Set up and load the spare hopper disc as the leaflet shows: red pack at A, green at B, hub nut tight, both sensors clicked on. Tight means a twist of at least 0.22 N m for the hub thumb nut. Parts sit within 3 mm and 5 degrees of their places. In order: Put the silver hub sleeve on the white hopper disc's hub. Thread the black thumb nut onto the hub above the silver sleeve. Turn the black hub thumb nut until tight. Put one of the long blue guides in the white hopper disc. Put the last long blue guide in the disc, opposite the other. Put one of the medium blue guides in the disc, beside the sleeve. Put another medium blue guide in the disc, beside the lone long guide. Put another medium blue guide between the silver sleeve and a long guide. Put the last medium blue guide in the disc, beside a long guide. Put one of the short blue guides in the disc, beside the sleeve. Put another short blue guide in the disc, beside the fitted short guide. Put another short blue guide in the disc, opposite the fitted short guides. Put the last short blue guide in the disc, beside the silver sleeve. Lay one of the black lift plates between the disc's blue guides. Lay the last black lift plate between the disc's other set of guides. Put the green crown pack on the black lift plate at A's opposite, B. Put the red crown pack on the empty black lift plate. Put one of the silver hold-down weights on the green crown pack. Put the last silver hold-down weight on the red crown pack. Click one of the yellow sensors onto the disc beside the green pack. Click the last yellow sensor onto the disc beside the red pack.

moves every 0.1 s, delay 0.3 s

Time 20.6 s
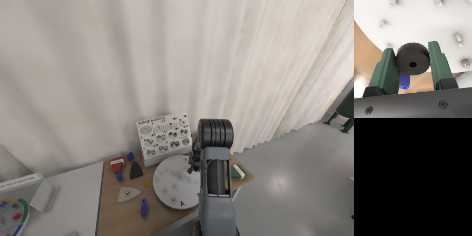C533 R528679372501600500406501534039e528561323

R468495499499490501500
R476501500499493501500
R487507500
R496510500
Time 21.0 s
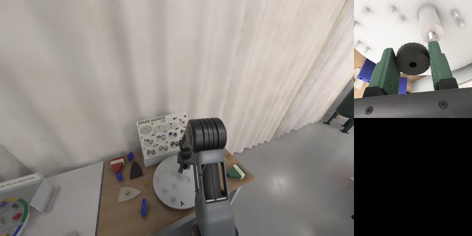C533 R511672371501600501401501511039e519557317

R500507500
hold
R500500500
hold
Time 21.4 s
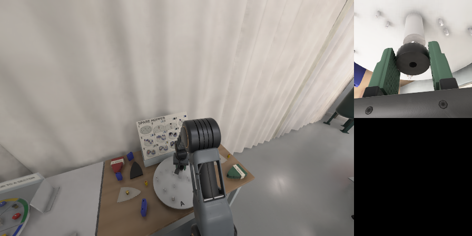C533 R506675371500600500400500507039e516559319

hold
R500501501
R500502502
R500504502
R500506501
R500506500
R500505499
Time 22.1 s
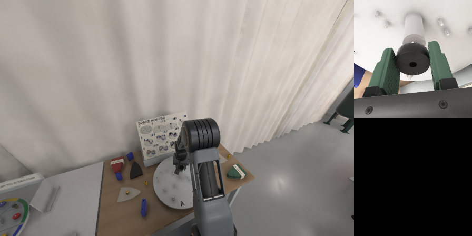C533 R506676371500600500400500507039e516559319

R501504499
R501505499
R501506500
R501505500
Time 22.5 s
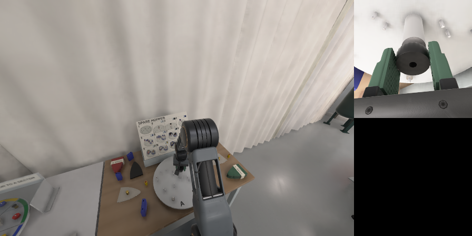C533 R506678371500600500400500507039e516561321

R501505500
R502505500
hold
R501500500
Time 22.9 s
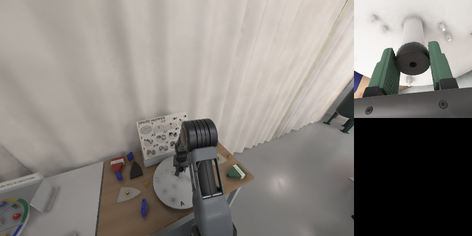C533 R506680371500600500400500507039e516562322

hold
hold
hold
hold
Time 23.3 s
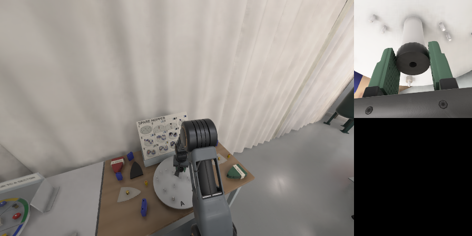C533 R506680371500600500400500507039e516562322

hold
R502500501500523499500
R502501501500546499500
R502501501500554499500
R502501501500554499500
R502501501500554499500
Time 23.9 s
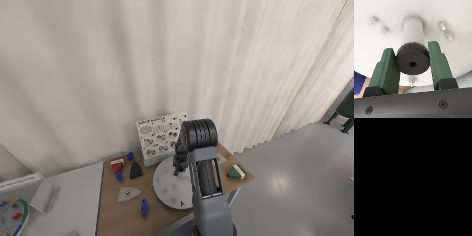C533 R506680371500600500402500521039e516562322

R502501501500554499500
R502502501500554499500
R501502502500555500500
R501502502500555500500
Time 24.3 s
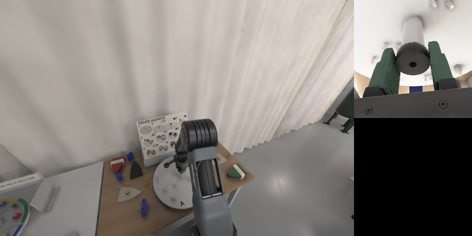C533 R506680371500600500449500586039e516562322

R501502502499554500500
R501502502499554500500
R501502502500555500500
R501502502500555500500
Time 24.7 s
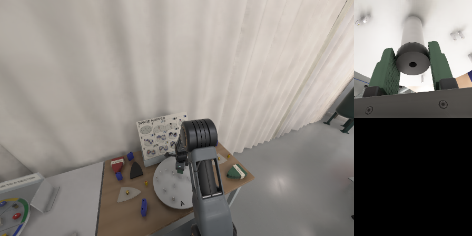C533 R506680372500600500529500596039e516562323

R502502502500554500500
R502502502500555500500
R502502502500555500500
R502502502500554500500
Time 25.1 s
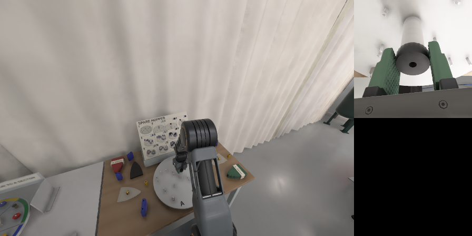C533 R506680371500600500590500544039e516562323

R502502502500554500500
R502502502500555500500
R502502502500555500500
R503502502500555500500
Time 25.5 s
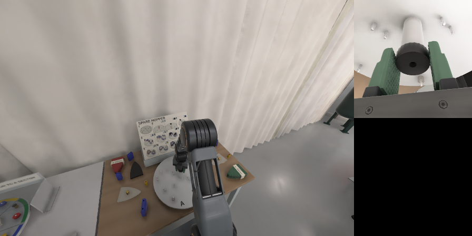C533 R506680371500600500593500463039e516562323

R503502502500555500500
R503502502500554500500
R503502502500554499500
R503502501500555499500
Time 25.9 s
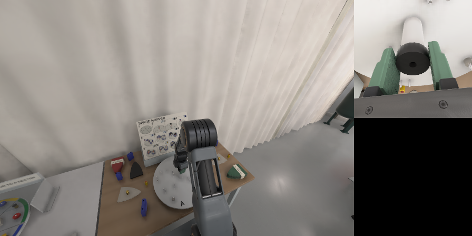C533 R506680371500600500535500406039e516562323

R503502501500554500500
R503502501500555500500
R503502501500551500500
R503502501500531500500
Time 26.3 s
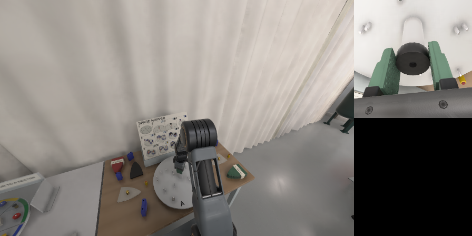C533 R506680371500600500455500411039e516562323

R503502501500511500500
hold
R503502501500501500500
hold
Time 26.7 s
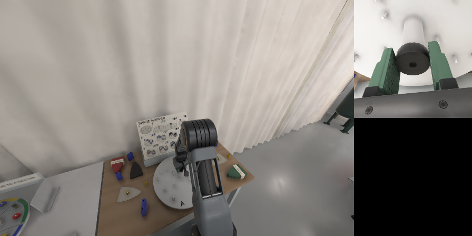C533 R506681371500600500409500459039e516562323

R501500501500500500500
hold
hold
hold
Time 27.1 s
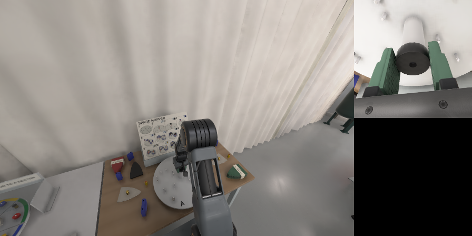C533 R506681371500600500408500461039e516562323

R500500500
hold
hold
hold
R501500500500500500515
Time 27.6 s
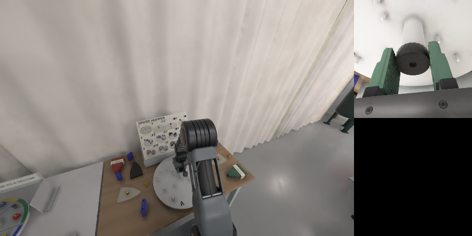C533 R505681371500600500408500461039e515562322

R501500500500500500510
hold
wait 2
R500501501500486500500
R501502501500463500500
